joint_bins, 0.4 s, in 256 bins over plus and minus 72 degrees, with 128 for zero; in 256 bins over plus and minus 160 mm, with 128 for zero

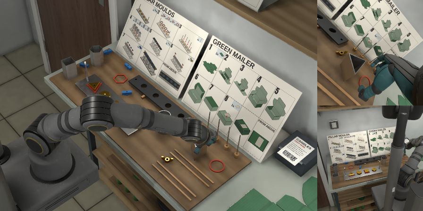R joints 69 43 37 91 7 26 -51, 504 -271 95, 0 4 -100, 100 3 0, 41, tips 13 3 98, 13 76 99, 5 36 62. Torso joints 577. Base. Camera -308 -939 1349, 47 53 -71, 75 -66 1

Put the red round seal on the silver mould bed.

123 144 123 114 125 125 126 130 128 128 128 128 128 128 128 128 128 128 128 128 128
